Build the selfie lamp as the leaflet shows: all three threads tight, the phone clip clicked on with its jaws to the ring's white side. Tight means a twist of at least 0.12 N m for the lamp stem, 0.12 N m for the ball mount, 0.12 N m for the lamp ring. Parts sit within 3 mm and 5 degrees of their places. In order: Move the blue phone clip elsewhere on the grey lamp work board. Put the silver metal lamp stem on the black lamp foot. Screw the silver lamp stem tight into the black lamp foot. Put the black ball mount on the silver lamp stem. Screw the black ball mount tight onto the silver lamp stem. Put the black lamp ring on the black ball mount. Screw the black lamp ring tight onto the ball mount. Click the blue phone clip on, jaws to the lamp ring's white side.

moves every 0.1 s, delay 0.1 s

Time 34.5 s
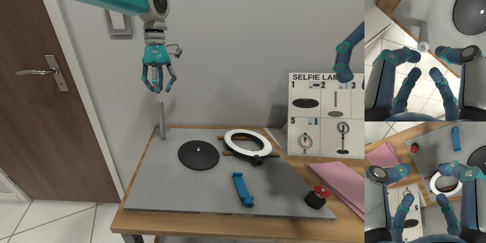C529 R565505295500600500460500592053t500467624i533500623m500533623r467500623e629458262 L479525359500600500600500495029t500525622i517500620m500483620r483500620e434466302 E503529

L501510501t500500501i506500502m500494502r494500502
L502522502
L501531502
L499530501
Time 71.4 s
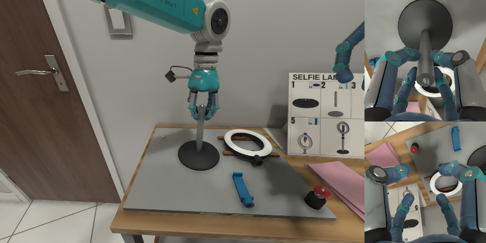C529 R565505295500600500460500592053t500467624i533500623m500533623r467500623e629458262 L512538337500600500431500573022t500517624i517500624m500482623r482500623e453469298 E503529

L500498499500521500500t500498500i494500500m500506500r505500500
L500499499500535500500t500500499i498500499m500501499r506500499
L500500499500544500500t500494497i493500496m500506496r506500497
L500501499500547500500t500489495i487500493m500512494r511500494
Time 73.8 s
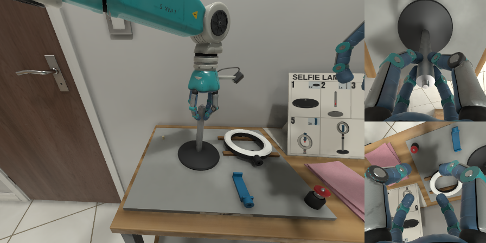C529 R565505295500600500460500592053t500467624i533500623m500533623r467500623e629458262 L513538337500600500568500426015t500514624i513500623m500485623r485500623e453472298 E503529

L499502499500527500500
L499502499500527501500
L499502499500527501500
L499502499500527500500
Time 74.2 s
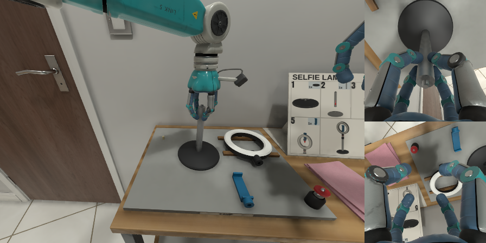C529 R565505295500600500460500592053t500467624i533500623m500533623r467500623e629458262 L513538337500600500533500406015t500514624i513500623m500485623r485500623e453472298 E503529

L498502499500526500500
L499502499500527500500
L499502499500527501500
L499502499500527501500
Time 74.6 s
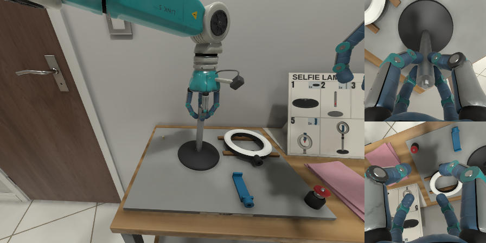C529 R565505295500600500460500592053t500467624i533500623m500533623r467500623e629458262 L513538337500600500499500400015t500514624i513500623m500485623r485500623e452473298 E503529

L499502499500523500500
L500499500500493500500
hold
Lt500488493i485501491r517501491
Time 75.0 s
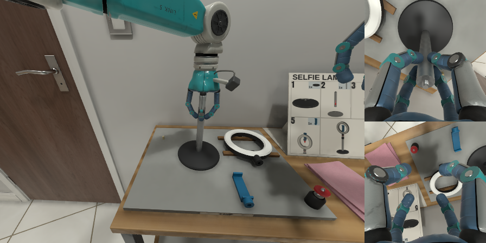C529 R565505295500600500460500592053t500467624i533500623m500533623r467500623e629458262 L513538337500600500485500401015t500513623i513500623m500485623r484500623e453473298 E503529

hold
hold
L499499500500501500500
L499500500500505500500
L499501500500507500500
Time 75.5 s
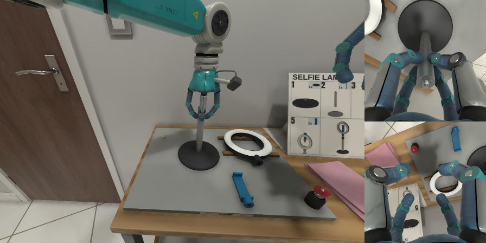C529 R565505295500600500460500592053t500467624i533500623m500533623r467500623e629458262 L513538337500600500484500401015t500513623i513500623m500485623r484500623e453473298 E503529

L499501500500508500500
L500502500500509500500i485501493m499517491r517501491
L500502500500510500500
R500499500 L499501500500509500500
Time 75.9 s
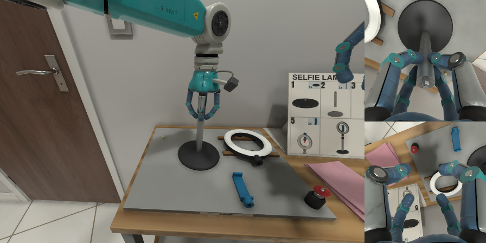C529 R565505295500600500460500592053t500467624i533500623m500533623r467500623e629458263 L513538337500600500471500404015t500513623i513500623m500485623r485500623e453473298 E503529

hold
L500502500
hold
Li485501492m499517492r517501491
Li485501492m499517492r517501491
Li485501492m499517491r517501491
L500499500500500500500i485501492m499517491r517501491
Li485501492m499517491r517501491
Li485501492m499517491r517501491
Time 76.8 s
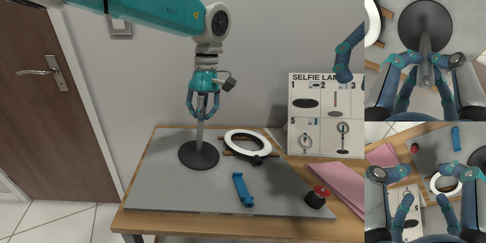C529 R565505295500600500460500592053t500467624i533500623m500533623r467500623e629458262 L513538337500600500466500406015t500513623i513500623m500485623r485500623e453473298 E503529

Li485501492m498517491r517501491
L500499499500500500500i485501492m498517491r517501491
Li485501492m498517491r517501491
Li485501492m498517491r517501491
Li485501492m498517491r517501491
R500499499t500504500i497500500m500497500r503500500 Lt500490495i487501493m498514492r515501492
R503509498t500504499i495500499m500495499r505500499 L500500500t500496498i494500497m499506497r506500497
R507522498i498500500m500498500r502500500 L500500500501502500500t500501500i501500500m500499500r499500500
R510535498t500504499i496500499m500496499r504500499 L500489500t500502500i502500500m500498500r498500500
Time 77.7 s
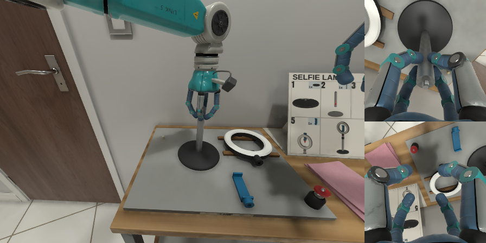C529 R565505295500600500460500592049t500469624i532500623m500532623r468500623e630458262 L513538337500600500467500406015t500513623i513500623m500485623r485500623e453473298 E503529

R512543499t500501500i499500500m500499500r501500500 L500474500500500499500t500503500i503500500m500497500r498500500
R513548499t500502500i495500499m500496499r505500499 L497460499501489497500t500503500i503500500m500496500r497500500
R513550499t500499500i500500501m500500501r500500501 L493454495503476495500t500508499i509500500m500493500r492500500
R511548499i501500500r499500500 L489458492503465491500r494500500
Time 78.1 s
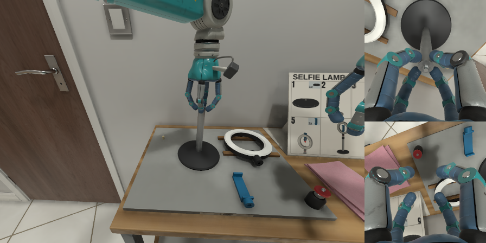C529 R570525294500600499460500592042t500472623i528500623m500528623r472500623e633467258 L512529337502600501471501404022t500517623i516500623m500482623r481500623e450467299 E503529

R510543499 L485468490502457488500t500505500
R509537499i501500500m500501500r499500500 L483486488500452486500r499500500
R508531499 L484504487499452485500
R505519499 L487517489497453484500
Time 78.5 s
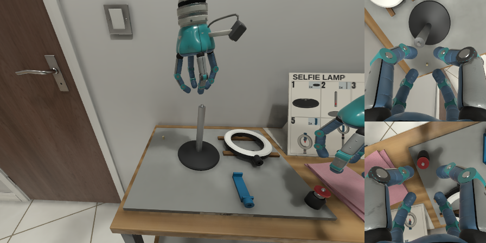C529 R575544294500600499460500592044t500471623i528500623m500529624r471500623e634476256 L507517333515598509531504405035t500524623i524500623m500476623r476500623e432459302 E503529

L490521493495453483500
L491523495493453482500
R499498499 L492522496492455481500
L494521496490456479500
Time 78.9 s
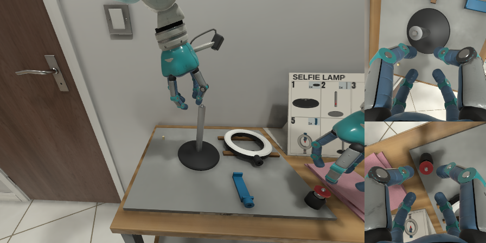C529 R576550294500600500460500592044t500471623i529500623m500529623r471500623e634478255 L503526331529594519583485447035t500524623i524500623m500476623r476500623e418465301 E503529

L495522496488456478500
R500498499 L495522497487458477500
L496523497486458476500
L496524497483459475500
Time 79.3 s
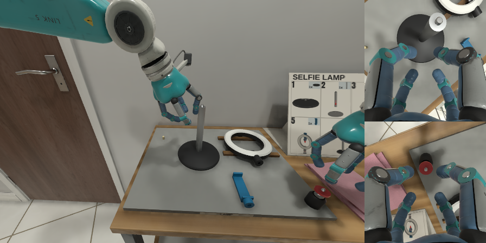C529 R576550294500600500460500592044t500471623i529500623m500529623r471500623e634478255 L501535330544586527588453509035t500524623i524500623m500476623r476500623e408478299 E503529

L496525497482461474500
L496528498481463474500
L497530498480465473500
L501533501482471477500
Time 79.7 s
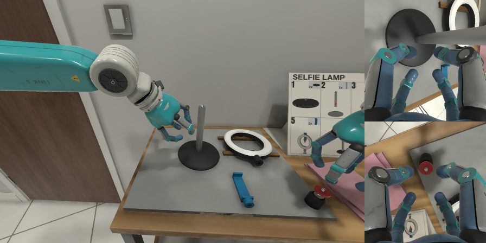C529 R576550294500600500460500592044t500471623i529500623m500529623r471500623e634478255 L499547329556575535544438565035t500524623i524500623m500476623r476500623e400500290 E503529

L506535504487479483500
L512531506493488490500
L513524506e517514496
L510513503
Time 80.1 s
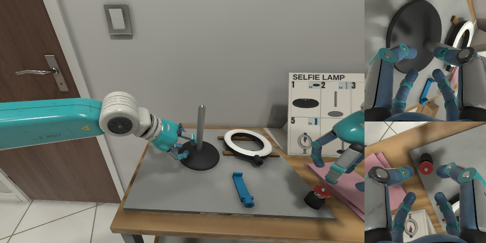C529 R576550294500600500460500592044t500471623i529500623m500529623r471500623e634478255 L502562331563567539503447585035t500524623i524500623m500476623r476500623e403518280 E503529

L504504501
hold
hold
R499509500
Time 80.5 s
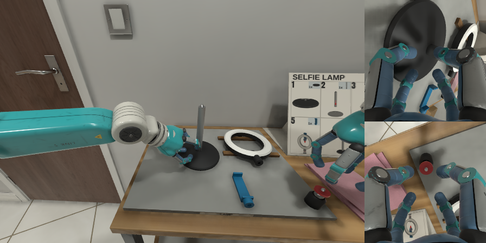C529 R576550294500600500460500592044t500471623i529500623m500529623r471500623e634478255 L504566332563567540502447585035t500524623i524500623m500476623r476500623e406520280 E503529

R499520500
R500529500e496514503
R501532501
R500530501
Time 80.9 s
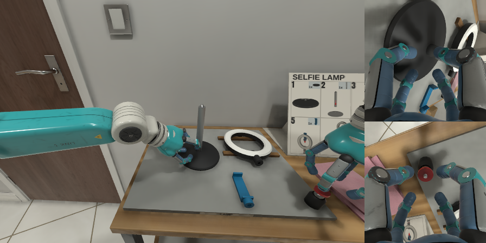C529 R576556295500600500460500592044t500471623i529500623m500529623r471500623e633483256 L504566332563567540502447585035t500524623i524500623m500476623r476500623e406520280 E503529

R500525500
R500518499
R500513499
R500507500
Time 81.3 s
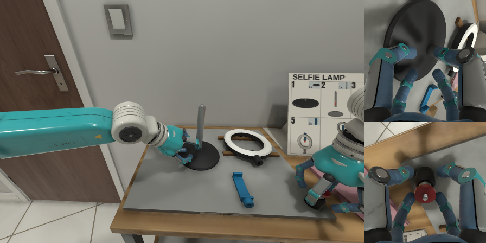C529 R576568295500600500460500592044t500471623i529500623m500529623r471500623e631489257 L504566332563567540503447585035t500524623i524500623m500476623r476500623e406520280 E503529

R500501500
hold
hold
Rt500504500i495500500m500494500r505500500
L500498499
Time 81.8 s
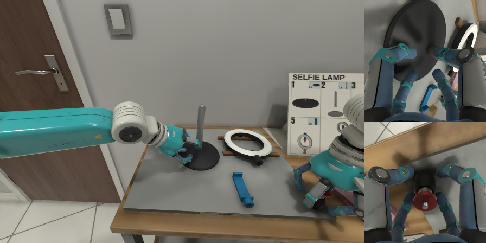C529 R576571295500600500460500592044t500471623i529500623m500529623r471500623e631490257 L504566332563567540503447585035t500524623i524500623m500476623r476500623e406520280 E503529

Rt500504501i495500500m500494500r505500500
Rt500504501i495500500m500494500r505500500
Rt500505500i495500500m500494500r505500500
Rt500506500i495500500m500494500r505500500
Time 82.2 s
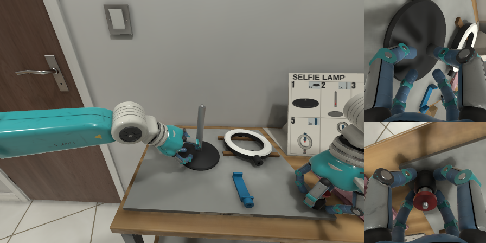C529 R576571295500600500460500592033t500476624i523500623m500523624r477500623e631490257 L504566332563567540503447585035t500524623i524500623m500476623r476500623e406520280 E503529

Rt500506500i495500500m500494500r505500500
Rt500500499i499500500m500499499r505500500
Rt500504499i496500499m500495498r503500499
Rt500508496i490500495m500488494r509500495
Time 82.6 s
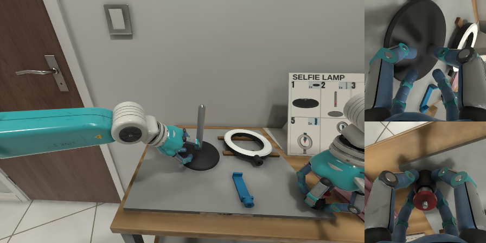C529 R576571295500600500460500592028t500479624i520500624m500520624r481500624e631490257 L504566332563567540503447585035t500524623i524500623m500476623r476500623e406520280 E503529

Rt500513494i484500492m500482491r514500492
Rt500514494i482500491m500481491r516500492
Rt500513494
R498491501500499500500
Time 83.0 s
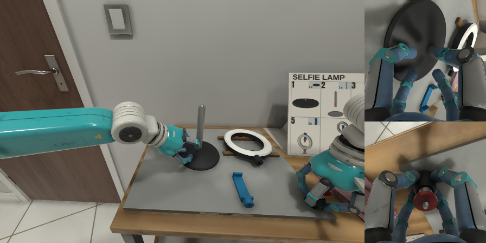C529 R576571295500600500460500592024t500481623i519500623m500518623r482500622e631490257 L504566332563567540503447585035t500524623i524500623m500476623r476500623e406520280 E503529

R494478504500497500500
R485467511501488500500
R473462518500475500500
R464462523500463500500
